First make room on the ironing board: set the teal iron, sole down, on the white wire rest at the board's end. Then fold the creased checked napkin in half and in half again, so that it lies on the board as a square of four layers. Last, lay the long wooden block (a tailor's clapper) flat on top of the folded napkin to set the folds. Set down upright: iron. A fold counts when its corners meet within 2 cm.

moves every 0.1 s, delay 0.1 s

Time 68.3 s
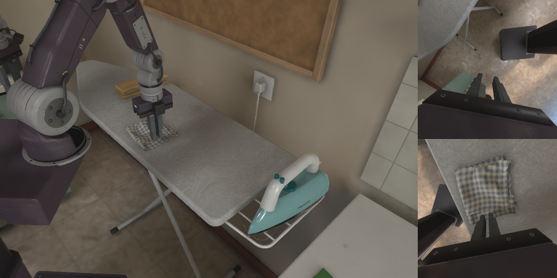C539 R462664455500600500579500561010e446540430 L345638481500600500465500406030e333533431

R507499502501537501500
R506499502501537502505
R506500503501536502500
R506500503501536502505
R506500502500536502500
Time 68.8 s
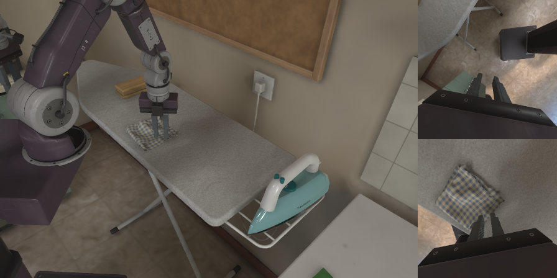C539 R467665457497600503600503494019e449541430 L345638481500600500465500406030e333533431

R506500502500536502505
R506500502500535502500
R506501502500533502500
R503507501500522502500
R501513500500510501500
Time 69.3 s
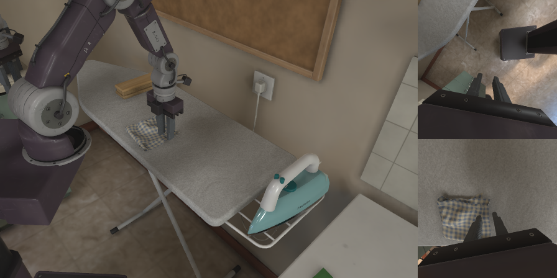C539 R470665459496600504579506439029e451543430 L345638481500600500465500406030e333533431

R500514500
R500511499
R499506499501500499500
R499503499501500500494
R498503500
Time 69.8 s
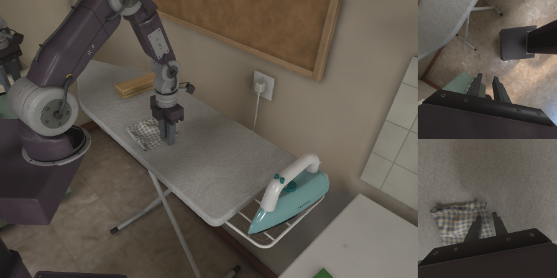C539 R471670459496600505568506427029e454547432 L345638481501600500465500406030e333533431

R497503502500500501486
R496503504
R495503504500500500494
R495503504
R495503504500499500495
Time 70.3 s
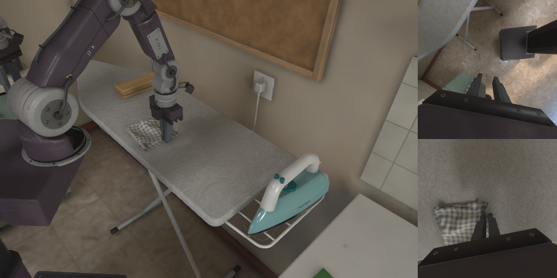C539 R470670460496600505568507427008e453547433 L345638481500600500465500406030e333533431

R495504504
R496504503
hold
hold
R497503501
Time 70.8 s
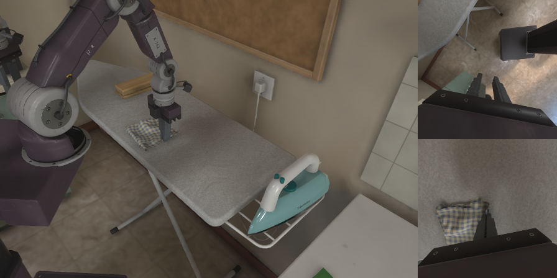C539 R469670462496600505569507427002e452547434 L345638481500600500465500406030e333533431

hold
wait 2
R498500501
R498498501
R498496500
R499494499
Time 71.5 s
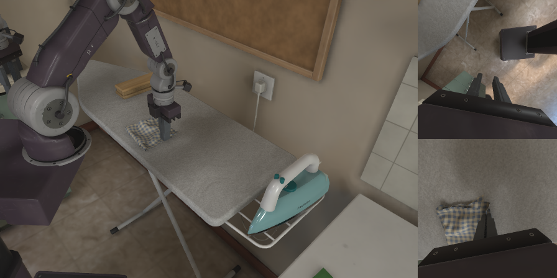C539 R468670462496600505569507428002e452547434 L345638481500600500465500406030e333533431

R499495499
hold
hold
hold
R498499500504500504500
R497499500508500507500
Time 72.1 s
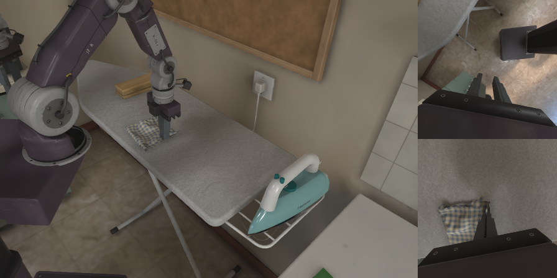C539 R468669462495600505569507428002e451546433 L345638481500600500465500406030e333533431

R497499500510500508500
R497498501510500509500
R497498502509500509500
R497499502508500507500
R498502501506500504500
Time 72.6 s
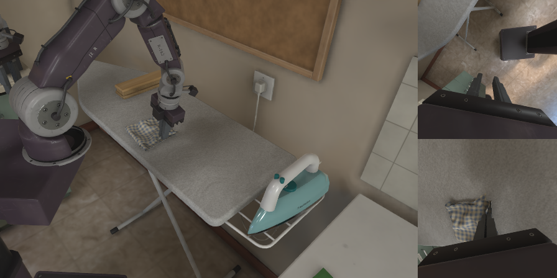C539 R467668463480596520566528430002e458547428 L345638481501600500465500406030e333533431

R499505500
R501504500
R503502502
R504502503
R505502503
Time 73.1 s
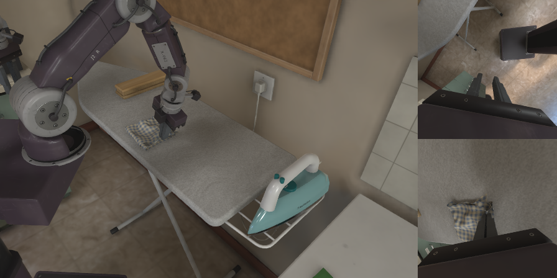C539 R467669464477594525565534432002e461549428 L345638481501600500465500406030e333533431

R505502504
R505501504
R504498502499500498500
R503495500497500497500
R502494497493500494500
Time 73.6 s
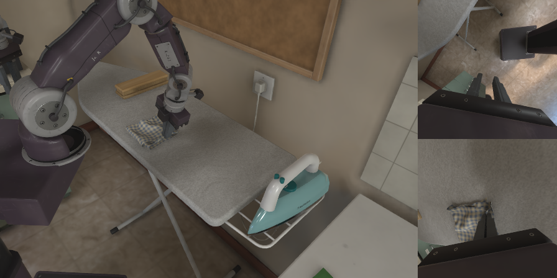C539 R469669465477594524565533432002e461550428 L345638481500600500465500406030e333533431

R502494495491500492500
R501496496494500494500
hold
hold
hold
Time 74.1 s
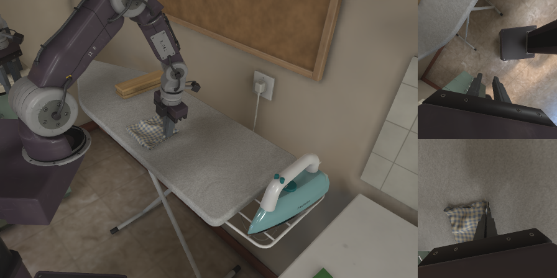C539 R471668464486598515567521429002e457547430 L345638481500600500465500406030e333533431

hold
R499501497497500498500
R500503496495500495516
R500502497496500495500
R500500497497500497500
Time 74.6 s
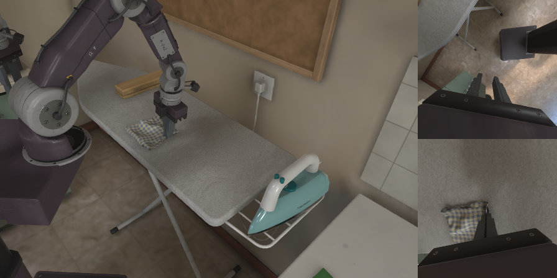C539 R471668464489599511568516428002e455547431 L345638481500600500465500406030e333533431

R501499497498500498500
hold
R500499498499500499500
R500498499499500499510
R500492500499500499500
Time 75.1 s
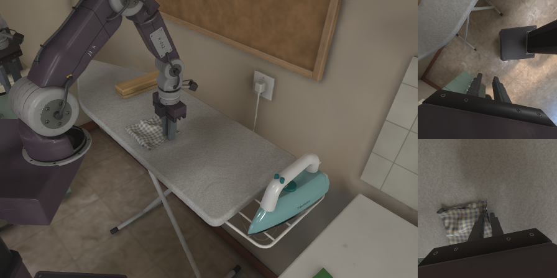C539 R472669463493599508568511428018e454547432 L345638481500600500465500406030e333533431

R499486500498500498528
R499486500495500496500
R499488501493500494500
R500493501
hold
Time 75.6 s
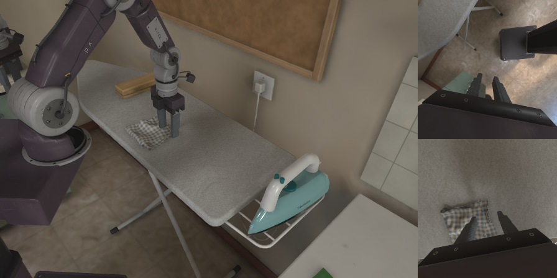C539 R472663463499600501569502427056e450544432 L345638481500600500465500406030e333533431

hold
hold
R491497503499488501488
R482494507497475503471
R476492510496468506500
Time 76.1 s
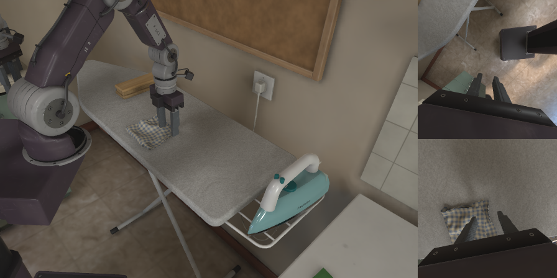C539 R472663464499600500570500429056e449544433 L345638481500600500465500406030e333533431

R474492510497465507473
R474494510498463508500
R475496509498462509495
R476499509499463510500
R476502509500463511500
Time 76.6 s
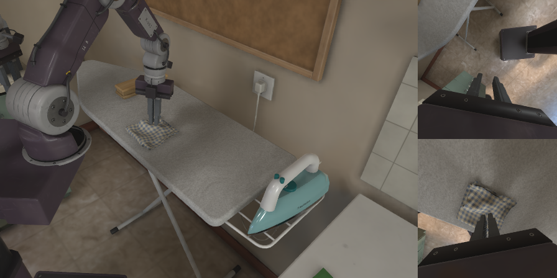C539 R458660470490599490599509491007e444546438 L345638481500600500465500406030e333533431

R476505509501463511500
R477507509502464511493
R479509508503468511500
R482510507503472510500
R489511504502483507500
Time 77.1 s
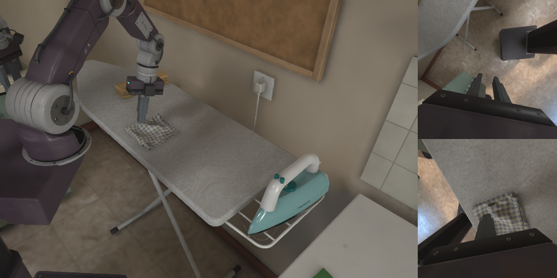C539 R446663474480596481580527553000e441553445 L345638481500600500465500406030e333533431

R496511501
R499512499
R499511499
R497506497
R495501495
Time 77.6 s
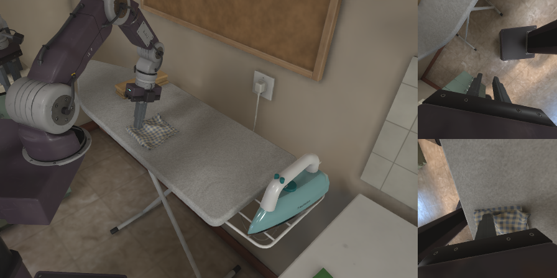C539 R443669476477595479569531565000e442559449 L345638481500600500465500406030e333533431

R493501494
R492501493
R492501493
R492501492
R492501492
